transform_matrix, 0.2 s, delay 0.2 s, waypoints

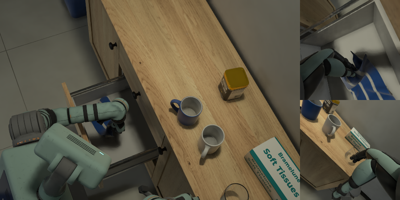R 469 -162 951, 0 0 -100, 100 0 0, 81, tips 13 -10 103, 18 89 104, 3 90 105. L 445 327 476, -26 51 -82, -37 73 58, 0, tips 9 -36 105, 18 -40 105, 2 -44 107. Camera 208 -305 2200, 23 36 -90, 91 -40 8
right matrix: 0.000 1.000 -0.002 0.469 1.000 0.000 -0.001 -0.162 -0.001 -0.002 -1.000 0.951; gripper: 0.081; thumb: 0.013 -0.010 0.103; index: 0.018 0.089 0.104; middle: 0.003 0.090 0.105
left matrix: -0.891 -0.372 -0.261 0.445 -0.455 0.728 0.514 0.327 -0.001 0.576 -0.817 0.476; gripper: 0.000; thumb: 0.009 -0.036 0.105; index: 0.018 -0.040 0.105; middle: 0.002 -0.044 0.107

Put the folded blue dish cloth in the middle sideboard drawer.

left matrix: -0.889 -0.375 -0.265 0.445 -0.459 0.723 0.517 0.322 -0.002 0.581 -0.814 0.474; thumb: 0.017 -0.073 0.085; index: 0.014 -0.018 0.092; middle: 0.005 -0.029 0.098
